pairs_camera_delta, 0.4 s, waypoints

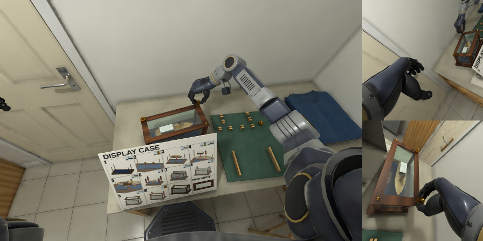R 82 -91 763, -2 56 83, -100 -9 4, 16, tips 15 31 124, 24 61 125, 6 63 126, -10 42 56, -22 42 51. L -458 1 380, 8 38 92, -36 87 -33, 66, tips 15 -6 125, 21 -87 125, 4 -87 125, -12 -88 122, -27 -89 109. Base. Head -9 56. Camera 1577, 0 -55 -84

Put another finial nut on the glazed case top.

R: position x=-1 y=+5 z=+3 rotation rx=+0.8 ry=-1.0 rz=+0.6 grip=-14 thumb thumb_x=+1 thumb_y=+8 thumb_z=-2 index index_x=-1 index_y=-3 index_z=-1 middle middle_x=+0 middle_y=-6 middle_z=-2 ring ring_x=+0 ring_y=+0 ring_z=+0 little little_x=+0 little_y=+0 little_z=+0 | L: position x=+0 y=+0 z=+0 rotation rx=+0.5 ry=+0.0 rz=+0.0 thumb thumb_x=+0 thumb_y=+0 thumb_z=+0 index index_x=+0 index_y=+0 index_z=+0 middle middle_x=+0 middle_y=-1 middle_z=+0 ring ring_x=+0 ring_y=+0 ring_z=+0 little little_x=+0 little_y=-1 little_z=+0 | base forward=+0 left=+0 turn_left=+0.0 | head pan=+0.1 tilt=-0.2
